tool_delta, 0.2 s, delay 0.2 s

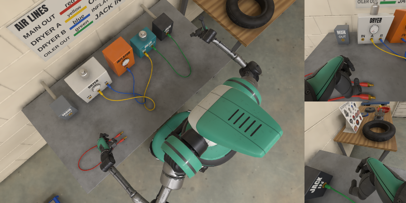R 275 1185 752, -58 78 26, 69 29 66, 13, tips 17 27 106, 17 67 108, 6 43 74, -10 40 66, -21 39 59. L -237 1265 98, 33 84 44, 86 -8 -50, 13, tips 17 -27 106, 17 -67 108, 6 -43 75, -10 -40 66, -21 -39 60. Base. Camera 1347, 1 97 24, 100 -1 0

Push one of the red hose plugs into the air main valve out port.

R500500500500500500499t500500500i500500500m500500500r500500500l500500500 L479541530484495540499t500501500i500500500m500500500r500500499l500500500 B500500500
